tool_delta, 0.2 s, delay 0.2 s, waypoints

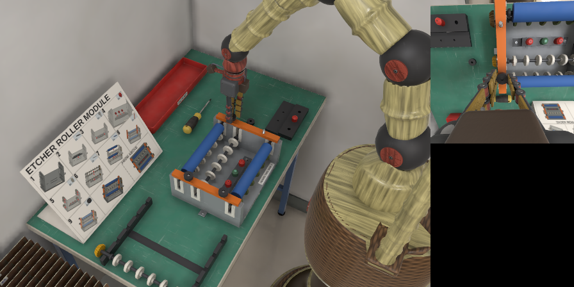R 62 1094 1056, 0 100 0, -47 0 -88, 27. Base. Camera 1232, 0 76 65, 100 0 0

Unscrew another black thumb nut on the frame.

R500500499500500467491 B500500500
